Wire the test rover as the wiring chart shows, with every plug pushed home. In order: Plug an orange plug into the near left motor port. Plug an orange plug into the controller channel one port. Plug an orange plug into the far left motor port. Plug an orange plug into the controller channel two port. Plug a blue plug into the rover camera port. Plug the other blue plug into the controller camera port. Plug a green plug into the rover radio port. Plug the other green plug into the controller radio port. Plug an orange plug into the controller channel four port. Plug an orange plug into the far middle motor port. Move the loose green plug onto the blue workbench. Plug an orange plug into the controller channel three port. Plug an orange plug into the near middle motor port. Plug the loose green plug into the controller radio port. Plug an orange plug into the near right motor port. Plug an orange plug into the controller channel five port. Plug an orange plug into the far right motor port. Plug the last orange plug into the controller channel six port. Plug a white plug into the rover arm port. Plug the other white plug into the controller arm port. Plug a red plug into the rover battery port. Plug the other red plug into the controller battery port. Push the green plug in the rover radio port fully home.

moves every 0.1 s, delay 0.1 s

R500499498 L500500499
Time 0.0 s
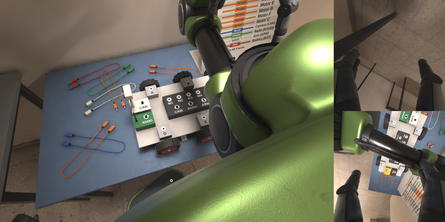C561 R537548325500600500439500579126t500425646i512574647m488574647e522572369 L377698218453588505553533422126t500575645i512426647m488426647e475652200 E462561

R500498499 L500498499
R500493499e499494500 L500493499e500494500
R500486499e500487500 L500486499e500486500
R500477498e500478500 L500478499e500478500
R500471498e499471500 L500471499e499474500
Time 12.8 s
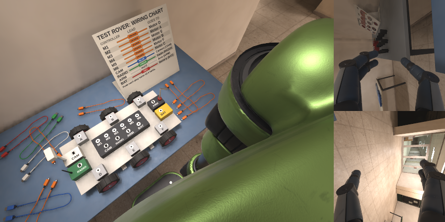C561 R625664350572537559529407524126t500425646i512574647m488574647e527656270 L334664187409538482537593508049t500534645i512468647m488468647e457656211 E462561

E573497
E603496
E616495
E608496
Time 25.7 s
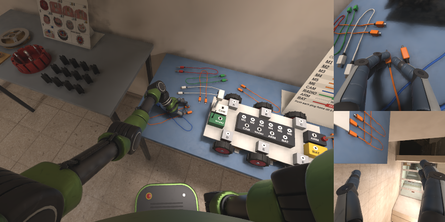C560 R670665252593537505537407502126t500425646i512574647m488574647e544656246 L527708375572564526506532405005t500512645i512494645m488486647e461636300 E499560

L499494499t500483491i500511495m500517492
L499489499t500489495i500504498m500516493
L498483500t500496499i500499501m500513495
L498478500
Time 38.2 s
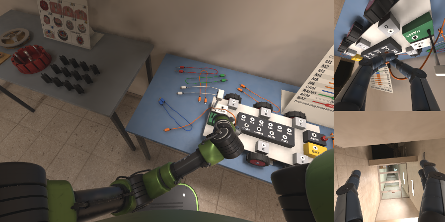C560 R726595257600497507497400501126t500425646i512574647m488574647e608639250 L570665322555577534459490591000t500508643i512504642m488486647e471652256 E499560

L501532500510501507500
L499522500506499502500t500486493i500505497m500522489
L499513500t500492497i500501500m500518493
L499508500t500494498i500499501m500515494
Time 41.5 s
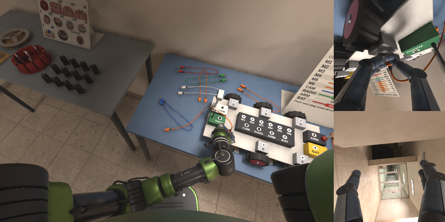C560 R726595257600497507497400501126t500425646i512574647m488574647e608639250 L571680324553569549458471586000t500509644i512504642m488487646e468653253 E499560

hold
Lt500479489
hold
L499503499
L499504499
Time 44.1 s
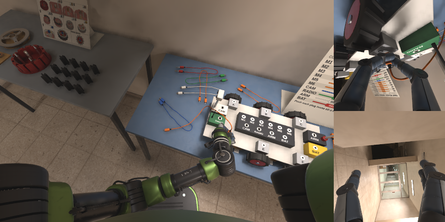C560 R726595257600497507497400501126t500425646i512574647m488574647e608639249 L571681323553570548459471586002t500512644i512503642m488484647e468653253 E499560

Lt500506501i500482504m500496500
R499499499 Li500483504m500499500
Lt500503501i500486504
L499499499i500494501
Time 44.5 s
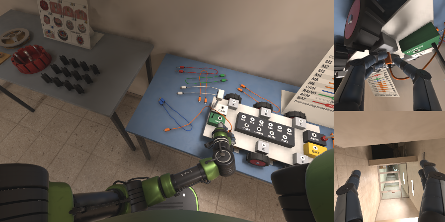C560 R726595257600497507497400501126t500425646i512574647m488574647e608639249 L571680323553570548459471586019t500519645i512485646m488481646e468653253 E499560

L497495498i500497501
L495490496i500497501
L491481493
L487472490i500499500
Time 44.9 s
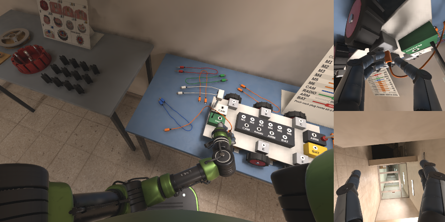C560 R726595257600497507497400501126t500425646i512574647m488574647e608639249 L571679323553570548459471586021t500519645i512482646m488481646e467653252 E499560

L480457489
L473448489500501502500
L460455497495503510500
L449472507490506520500t500505500i500496500m500495500
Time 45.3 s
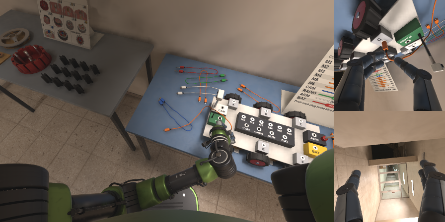C560 R726595257600497507496400501126t500425646i512574647m488574647e608639250 L563664319551572547460471587021t500519645i512481646m488481646e463655251 E499560

L443493515485509529500t500514500i500487500m500487500
L444507519483511534500t500514500i500487500m500486500
L448515520482512536500
L453518519482512536500i500495500
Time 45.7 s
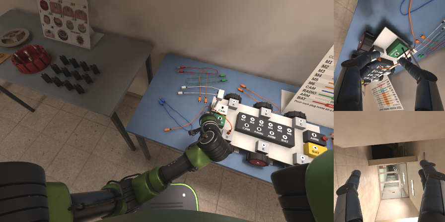C560 R726595257600497507497400501126t500425646i512574647m488574647e608639249 L547663324531590532476475594044t500532645i512470646m488470646e463654254 E499560

L458518518482512536500
L461517517482511536500
L462517517482511536500
L461518517482511536500
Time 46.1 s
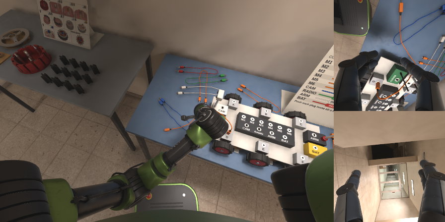C560 R726595257600497507497400501126t500425646i512574647m488574647e608639249 L531671330491599508498492600050t500534645i512467646m488467646e471651263 E499560

L457520518483512536500
L453523520483512536500
L448529521483511535500
L447535522483510533500
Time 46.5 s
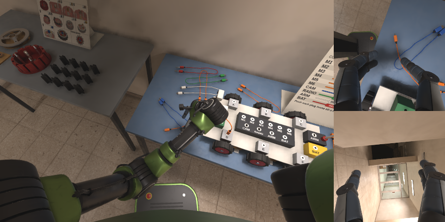C560 R726595257600497507497400501126t500425646i512574647m488574647e608639249 L516678336452588493510513599050t500534645i512467646m488467646e475647270 E499560

L454540518487508526500
L466540513492506517500
L479533507
L489524502499502503500
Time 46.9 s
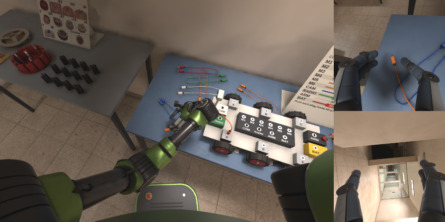C560 R726595257600497507497400501126t500425646i512574647m488574647e608639249 L503690341432572487512528595050t500534645i512467646m488467646e475646273 E499560

L495514499
L499507498500500500500
hold
hold
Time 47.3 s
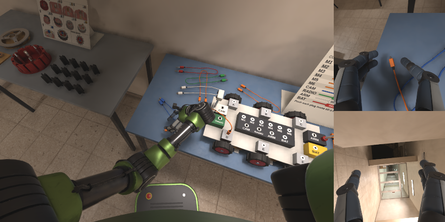C560 R726595257600497507497400501126t500425646i512574647m488574647e608639249 L502694342431572487512529595050t500534645i512467646m488467646e474647273 E499560

hold
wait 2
L499506499t500492500i500508500m500508500
L499514498t500488500i500512500m500511500
L499522498t500488500i500512500m500511500
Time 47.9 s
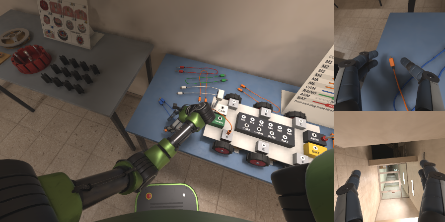C560 R726595257600497507497400501126t500425646i512574647m488574647e608639249 L502694342431572487512529595048t500533645i512468646m488468646e474646273 E499560

L500526497500501499500t500497500i500502500m500502500
L499527497t500489497i500508498m500509498
L499525497t500498500i500501500m500501500
L499519498t500489496i500509497m500508498
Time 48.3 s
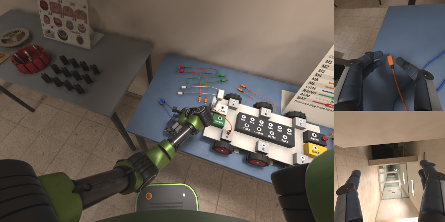C560 R726595257600497507497400501126t500425646i512574647m488574647e608639249 L502703341431572488513529595023t500520644i512480646m488479646e475646273 E499560

L499513499t500502501i500500501m500500501
L499508500t500495499i500504500m500504500
L499505500t500505503i500497502m500499502
Lt500504502m500499501
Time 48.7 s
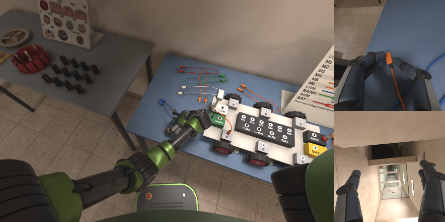C560 R726595257600497507497400501126t500425646i512574647m488574647e608639249 L502707341432572488513529595018t500517644i512482646m488481646e475646273 E499560

hold
hold
Lt500497501i500505500m500505500
hold
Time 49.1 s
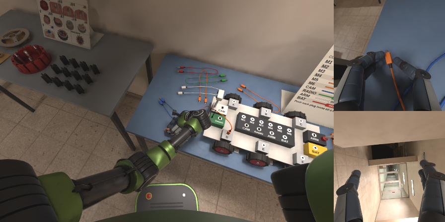C560 R726595257600497507497400501126t500425646i512574647m488574647e608639249 L502708341432572488513529595019t500517645i512481647m488481647e475646274 E499560

Lt500496501i500506500m500505500
Lt500495500i500506500m500506500
Lt500495500i500505500m500505500
Lt500499500i500506500m500501500
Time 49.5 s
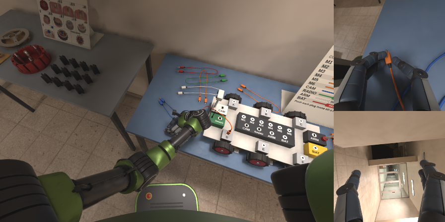C560 R726595257600497507497400501126t500425646i512574647m488574647e608639249 L502708341432572488513529595008t500512646i512488647m488486647e475646274 E499560

Li500506499
Li500506500
Lt500493497i500503498m500507497
Lt500483492i500510495m500515494
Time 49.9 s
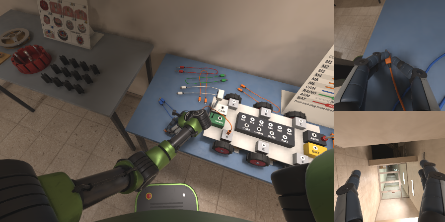C560 R726595257600497507497400501126t500425646i512574647m488574647e608639249 L502708341432572488513529595006t500513646i512493647m488486647e475646274 E499560

L499500499t500474486i500516491m500522491
L499499499t500478488i500514493m500521491
L499497499t500477487m500524489
L499493499t500486493i500506497m500523490
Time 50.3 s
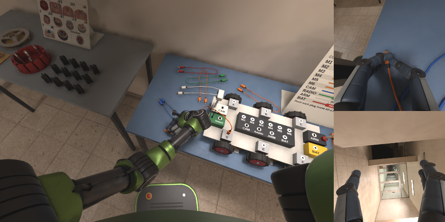C560 R726595257600497507497400501126t500425646i512574647m488574647e608639249 L502708341432572488513529595000t500506643i512500642m488485648e475646274 E499560

L499488498t500492497i500501500m500518493
L499483498t500494498i500500501m500517493
L499479498
L499477499i500501499m500516493
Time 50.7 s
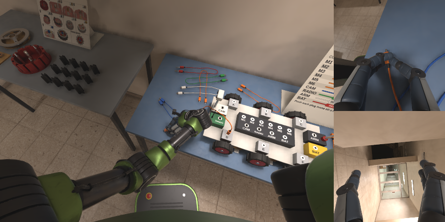C560 R726595257600497507497400501126t500425646i512574647m488574647e608639249 L502704341432572488513529595000t500508644i512499644m488485648e474647273 E499560

L499481499
L499488499
L499494499
hold
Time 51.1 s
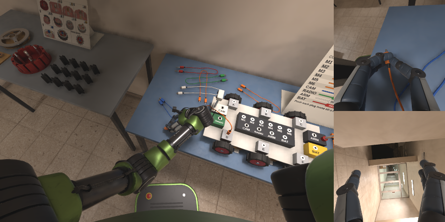C560 R726595257600497507497400501126t500425646i512574647m488574647e608639249 L502699341432572488513529595000t500508645i512499643m488485648e474647272 E499560

hold
hold
L499489499505500496500
L499477498509500491500
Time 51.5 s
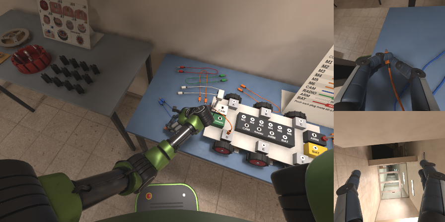C560 R726595257600497507497400501126t500425646i512574647m488574647e608639249 L502699341432572488513529595000t500508645i512499643m488485648e474647272 E499560

L498464497514500486500
L498455496515500483500
L499444496517500481500t500489495i500503499m500518492
L500434497518501480500t500487494i500505498m500520491
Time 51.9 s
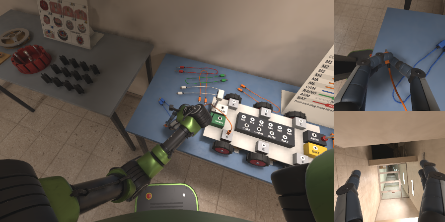C560 R726595257600497507496400501126t500425646i512574647m488574647e608639249 L502685340446584501517510598000t500508645i512499643m488485648e466651265 E499560

L503425498520501479500t500485492i500507496m500522489
L507419498520501478500t500482490i500508495m500524488
L512416498519499477500t500480489i500510495m500526487
L518417498517497476500t500480489i500510495m500527486
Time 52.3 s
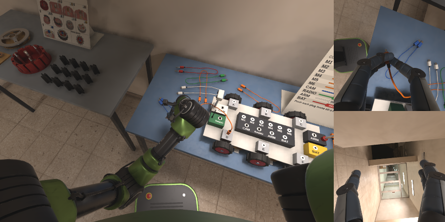C560 R726595257600497507497400501126t500425646i512574647m488574647e608639249 L505661340468593521517484597000t500507644i512501642m488485647e463653261 E499560

L528423500514495475500
L540433501510494474500m500528486
L555451503504492474500
L567470503500491475500t500485492i500505497m500524488
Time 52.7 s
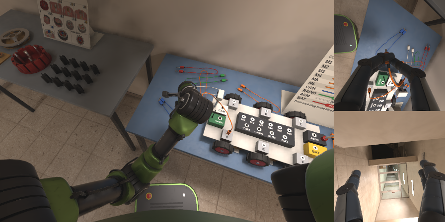C560 R726595257600497507497400501126t500425646i512574647m488574647e608639249 L515640341490594532506469595000t500507644i512502642m488486647e468651265 E499560

L575490504499491474500t500491496i500501499m500519491
L577505504501493473500t500494498i500498501m500517493
L577515505505497469500t500491496i500501499m500519491
L576522505509501467500t500487494i500504498m500521490
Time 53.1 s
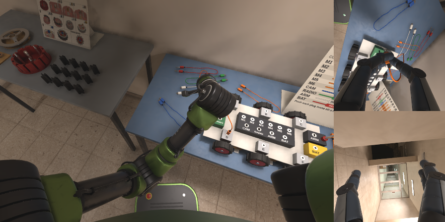C560 R726595257600497507497400501126t500425646i512574647m488574647e607639249 L542638343518593533487470594000t500509645i512501643m488486647e479646269 E499560

L575527505510506466500t500484492i500506497m500523489
L575533504510509467500t500482491i500508496m500524488
L574538503507512470500t500480489i500509495m500526487
L573542503504512474500t500479489i500509495m500527486
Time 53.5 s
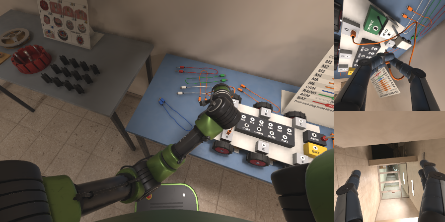C560 R726595257600497507497400501126t500425646i512574647m488574647e608639249 L568647345551577539482466592000t500508644i512503642m488486647e477648266 E499560

L569546502499512480500
L563549502496511485500m500528486
L549549501494509492500
L535546502493506498500
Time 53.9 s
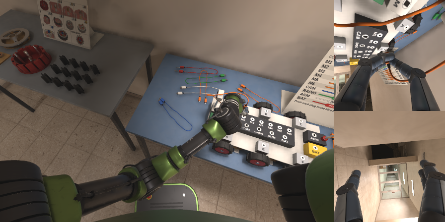C560 R726595257600497507497400501126t500425646i512574647m488574647e608639249 L588659346568567531486471595000t500508644i512503642m488486647e479646267 E499560

L520538501494503502500
L510530501495502504500
L504521500497501504500t500477486m500524489
L501513500498501503500t500482490i500504498m500520492
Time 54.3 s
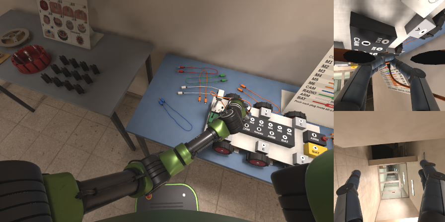C560 R726595257600497507497400501126t500425646i512574647m488574647e608639249 L595672347568570523490477597000t500507644i512503642m488486647e486642271 E499560

L499508500499500502500t500487494i500499500m500516494
L499504500t500491496i500498501m500514495
hold
hold
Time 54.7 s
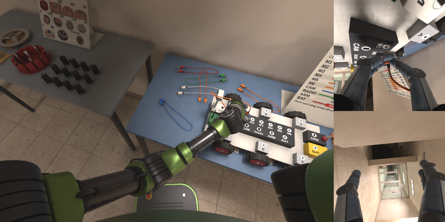C560 R726595257600497507497400501126t500425646i512574647m488574647e608639249 L596675347566571522491478597000t500507644i512500643m488485648e486641271 E499560

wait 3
L497500499500500497500
L496502500500500494500
L495504500
L496505500
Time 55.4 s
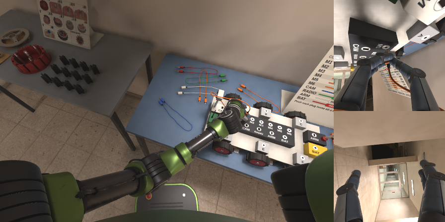C560 R726595257600497507497400501126t500425646i512574647m488574647e608639249 L595675347569569522490478597000t500507644i512500643m488485648e485642271 E499560

L498506500
L499507499500500499500
L500507499
L499508499t500489495i500501499m500516493
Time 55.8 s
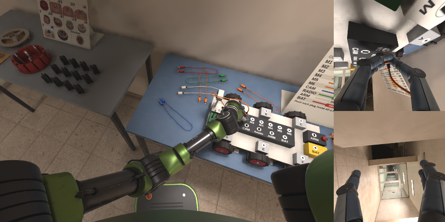C560 R726595257600497507497400501126t500425646i512574647m488574647e608639249 L595677347570567522490479597000t500507644i512500643m488485648e484643271 E499560

L499509499t500487494i500503499m500518493
L499510500t500484492i500505498m500520492
Lt500482491i500507497m500522491
Lt500480488i500508495m500524489
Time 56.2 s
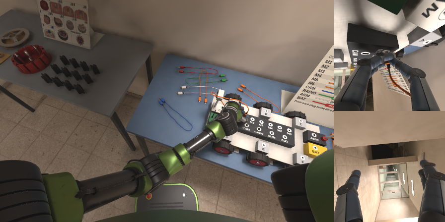C560 R726595257600497507496400501126t500425646i512574647m488574647e608639250 L595679348571567522490479597000t500507644i512501642m488485648e485643271 E499560

Lt500478487i500510494m500526488
hold
Li500509495
hold
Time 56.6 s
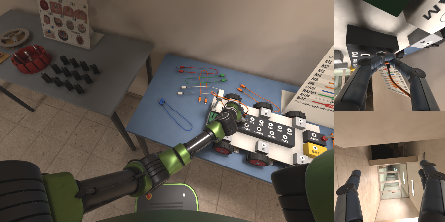C560 R726595257600497507497400501126t500425646i512574647m488574647e608639250 L595679348571567522490479597000t500506643i512502642m488485648e485643271 E499560

L498502499
L498497499
L498495499t500489495i500504498m500514495
Lt500500499i500501500m500501500
Lt500501500i500499500m500499500
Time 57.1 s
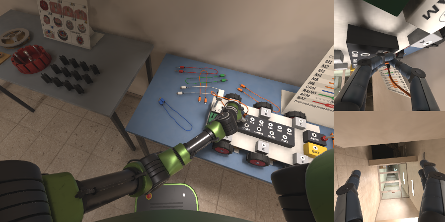C560 R726595257600497507497400501126t500425646i512574647m488574647e607639249 L595679347570568522490479597000t500507643i512502642m488484648e484643271 E499560

Lt500503500i500497500m500498500
Lt500503500i500496500m500497499
Lt500507501i500488502m500495499
Lt500508501i500485503m500496498
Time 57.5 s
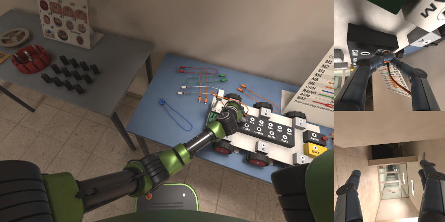C560 R726595257600497507496400501126t500425646i512574647m488574647e608639249 L595678347570567522490479597003t500510643i512499642m488481648e484643271 E499560

Lt500508502i500486504m500499499
Lt500505501i500490503m500503499
Lt500503501
L498496499i500497501
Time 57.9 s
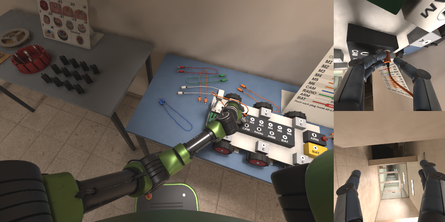C560 R726595257600497507497400501126t500425646i512574647m488574647e608639249 L595678347570567522490479597019t500518645i512484646m488480647e484643271 E499560

L496493498
L492485497t500501500
L487476495i500499500
L480463495
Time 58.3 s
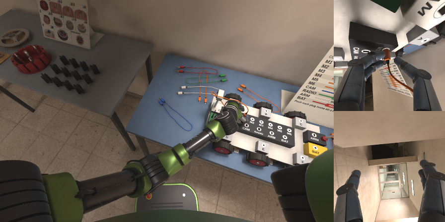C560 R726595257600497507497400501126t500425646i512574647m488574647e608639249 L593675347570567522490479597021t500519645i512482646m488481647e483644270 E499560

L472449495
L461442499501497500500
L448443503503492499500
L437450508505487498500
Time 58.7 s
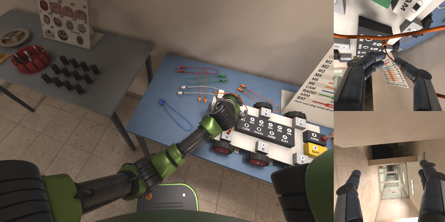C560 R726595257600497507497400501126t500425646i512574647m488574647e608639249 L582658347570567525487478597021t500519645i512482646m488481647e477647268 E499560

L428458511507484497500
L423465512508482497500
L422471512508480497500
L421473512509479497500
